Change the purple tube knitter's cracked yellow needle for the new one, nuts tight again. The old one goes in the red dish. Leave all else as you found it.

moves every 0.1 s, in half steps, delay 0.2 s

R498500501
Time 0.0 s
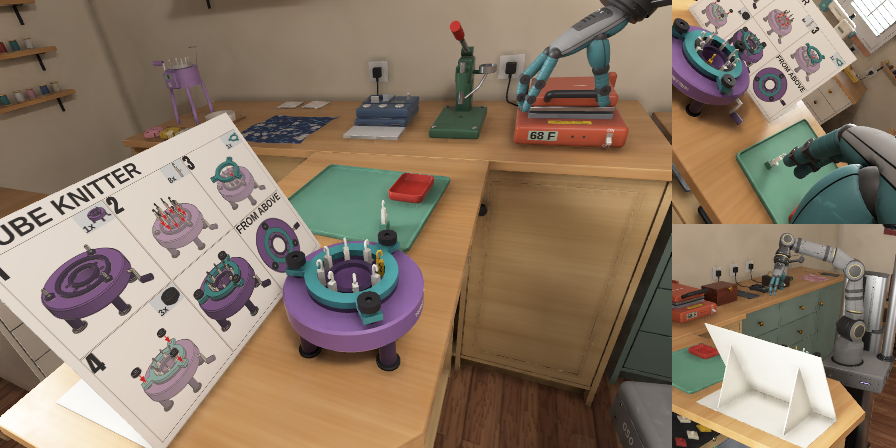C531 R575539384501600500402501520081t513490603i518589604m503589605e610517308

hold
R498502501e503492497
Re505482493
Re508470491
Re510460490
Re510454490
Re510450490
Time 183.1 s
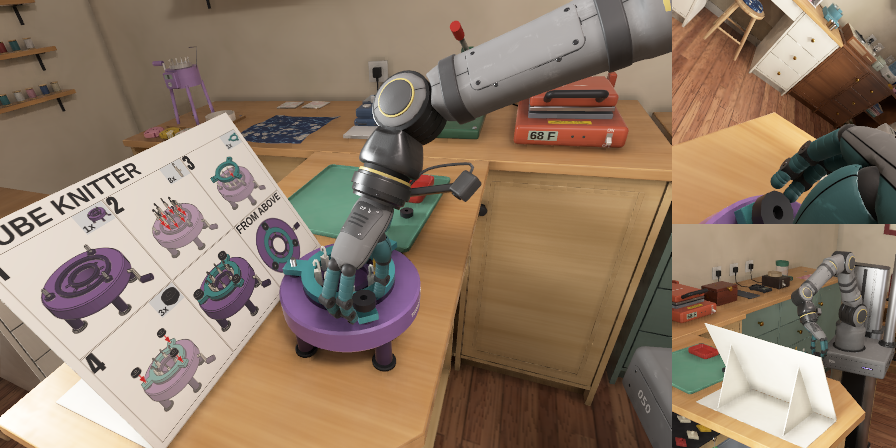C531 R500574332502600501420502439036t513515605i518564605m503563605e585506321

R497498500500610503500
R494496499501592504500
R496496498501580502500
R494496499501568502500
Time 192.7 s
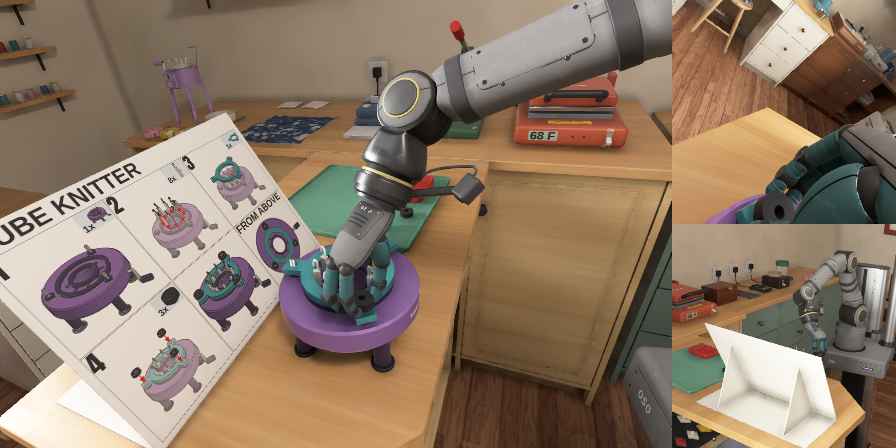C531 R500574332501600501428502431019t515523605i518554605m503555605e585505319

R500498503500386500500
R500496503500404500500
R500496503499438498500t498521493i499488496
R498496501
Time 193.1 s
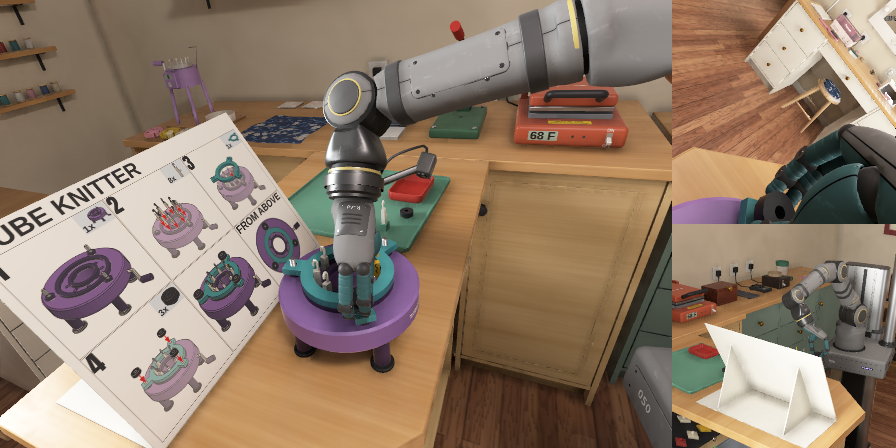C531 R500573332500600501483501401019t514523605i518553605m503555605e574514327

R498496501
hold
hold
hold
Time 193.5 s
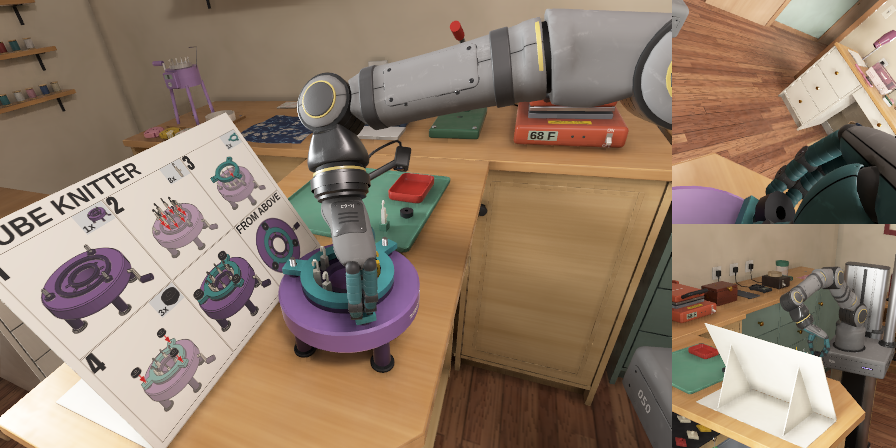C531 R500573333500600500503500400019t513523605i518554605m503555605e568519330

R497494500
R497490500
R497488500
R500486500
R501480502t500517495i499490497m501493498
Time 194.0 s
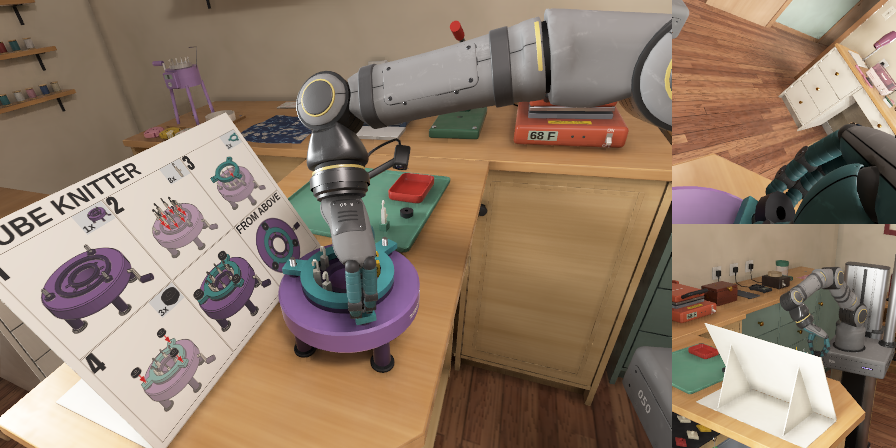C531 R500572333500600500503500400019t513523605i518554605m503556605e568520330

R501470502
R501466502
R501466502500502500500
R502474512500514500500
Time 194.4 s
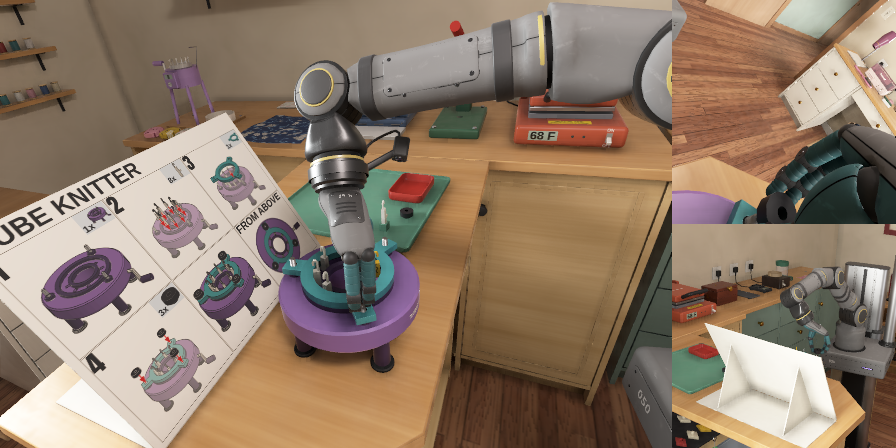C531 R500569333500600501503501400019t511523604i517554605m504556605e568519330

R503482523500528500500t501514496i500491498m500494498
R504490530500538500500
R505492535500542500500
R504494533500544500500
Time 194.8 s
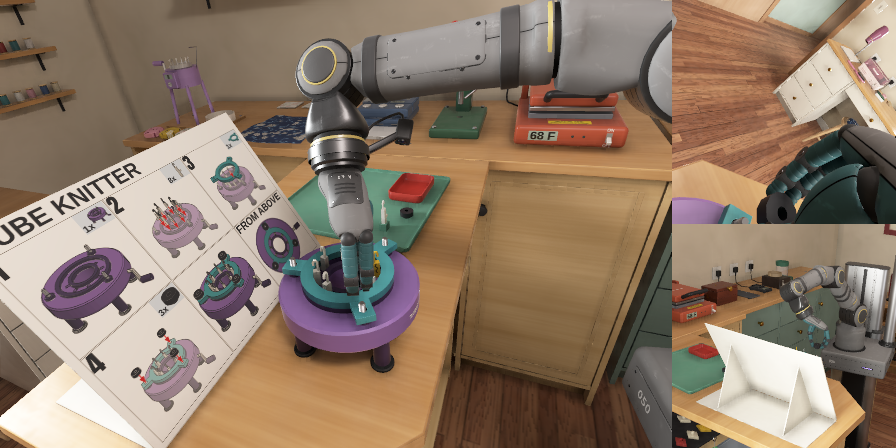C531 R500565334500600501496501400019t511523604i517554605m504556605e569518330

R505494535500544500500
R502494534500544500500
R502494534500544500500
R502494534500544500500
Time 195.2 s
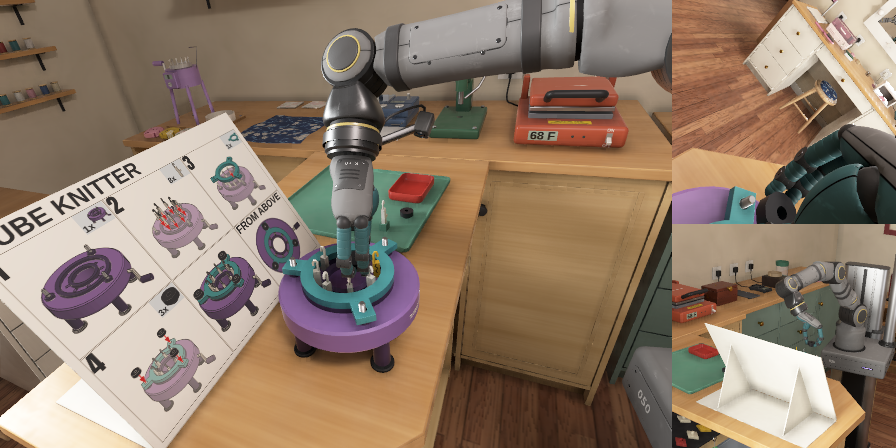C531 R501564339500600501472501404019t511523604i518553606m503556605e574515329

R505494535500544500500t502514496
R505494535500544500500
R505494537500544500500
R505496550500546500500
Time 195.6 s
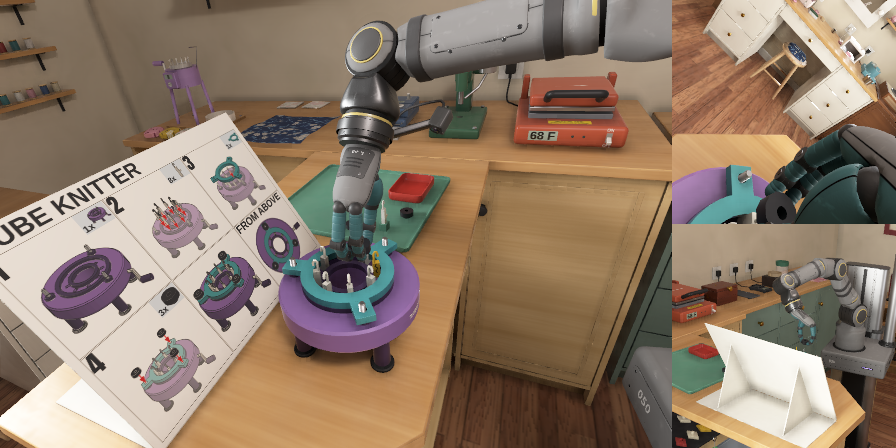C531 R501563345501600500450501414019t511523604i518553606m503556605e578512329

R505498560500548500500
R509502570500548500500
R510502575500550500500
R511502576500550500500
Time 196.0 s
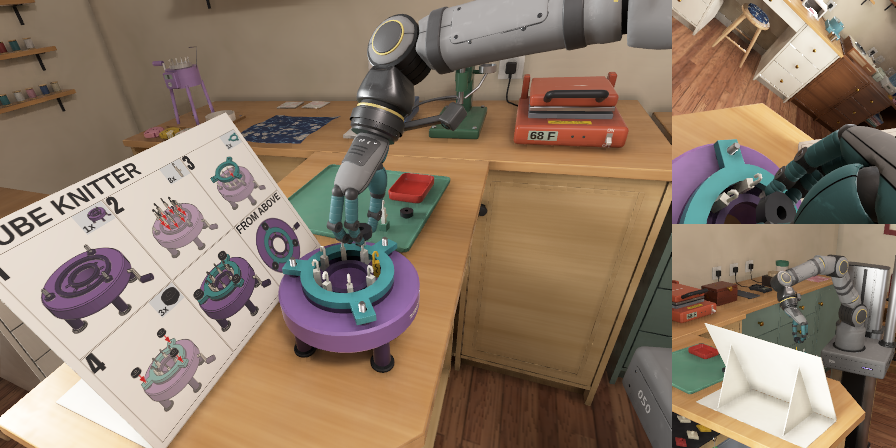C531 R502562352501600500429501429019t512523604i518554606m503556605e582510328

R511502576500550500500
R510504575501550502500
R508504576503550500500
R508502576502550499500
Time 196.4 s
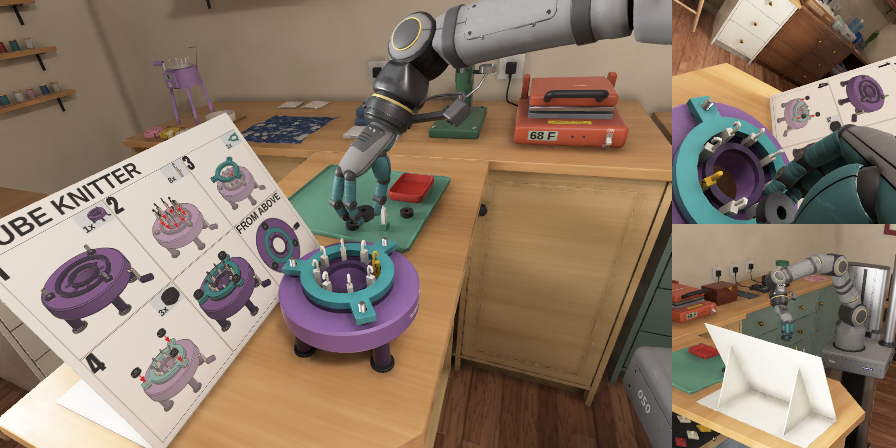C531 R504563364501600500412501452019t512523604i518554606m503556605e584509328

R507500575500550500500
R508500576500550500500t503514496i499491497
R508502579501550502500
R507510587501550502500
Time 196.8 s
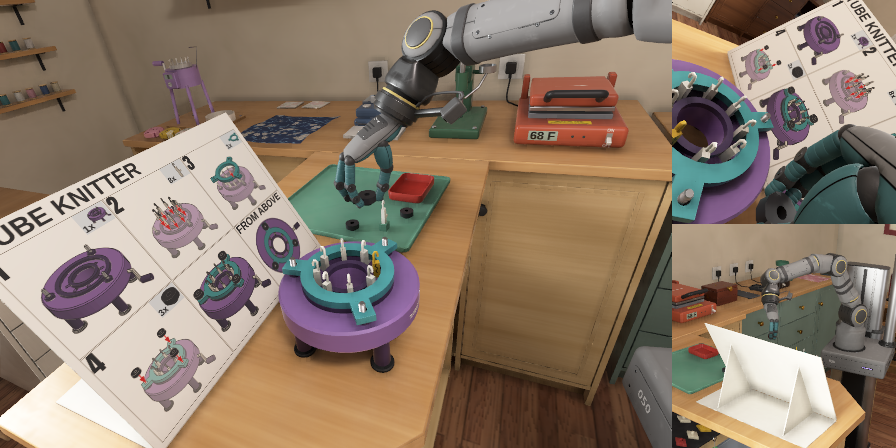C531 R505563376501600500402501478019t512523604i518553606m503556605e584509329

R508518595501550502500
R509524599500548500500t501516495
R508524602502548499500t500518494i499489496m501494497
R510526600502548499500t501519493i499488495m501493497
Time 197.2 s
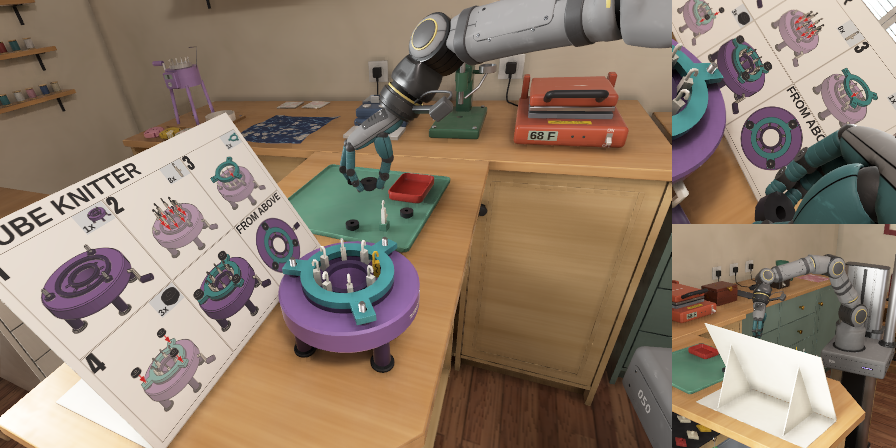C531 R507565390500600499400500507019t514523605i517554606m503556605e583511332

R510526600503550500500t501520493i500487495
R508528602501550502500
R507528603501550502500
R507528603500550500500
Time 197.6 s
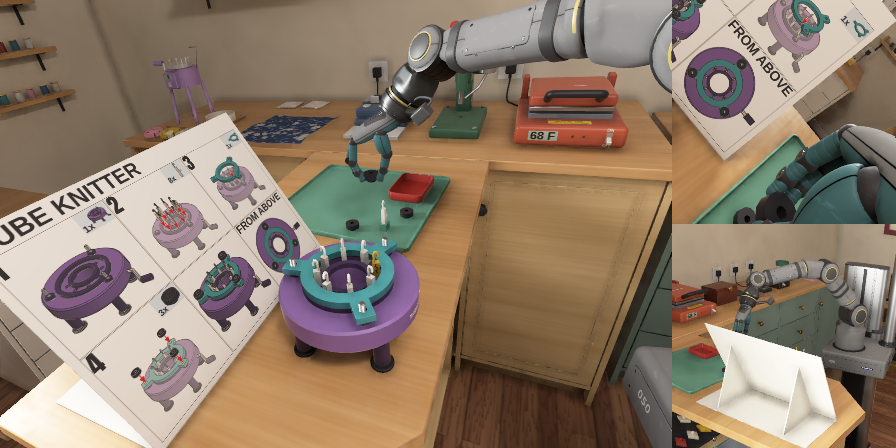C531 R508569406501600499406501533018t514523604i517553605m504555605e579516337

R507528597502548499500
R505542576502540499500
R505558553503530500500
R504570536501522502500
